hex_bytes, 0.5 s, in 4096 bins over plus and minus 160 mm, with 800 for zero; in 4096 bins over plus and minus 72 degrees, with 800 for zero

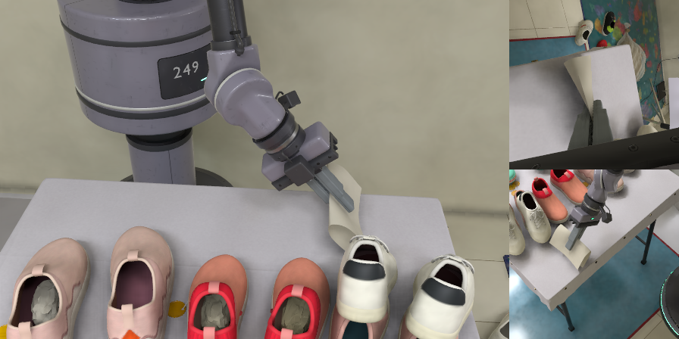R 147 591 664, 64 77 -5, 76 -64 -6, 2. Camera 1287, 0 62 79, 100 -1 0

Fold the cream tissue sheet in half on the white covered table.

7E66B881F6AB7EF804E1E
